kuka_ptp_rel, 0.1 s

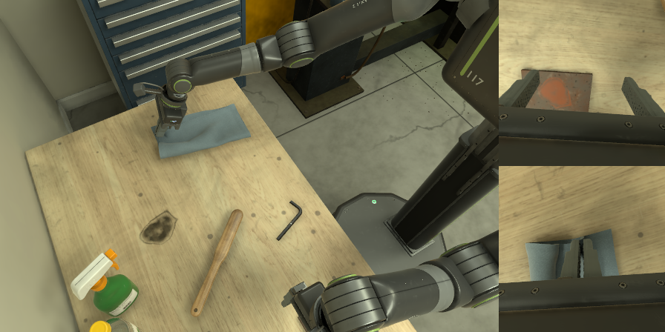R joints 39 32 40 30 -59 -3, 685 -503 33, 42 -8 -90, -22 -97 -2, 4. L joints 46 0 78 6 -111 13, 642 141 171, 16 -5 -99, 0 -100 5, 110. Torso joints 877. Camera 773 162 892, -25 -44 -86, -87 49 0

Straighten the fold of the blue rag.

R: PTP_REL {A1 -1.94, A2 1.38, A3 3.96, A4 2.44, A5 -0.54, A6 0.95}
R: GRIP(0.0)
L: PTP_REL {A1 0.02, A2 0.03, A3 -0.07, A4 0.03, A5 0.04, A6 0.00}
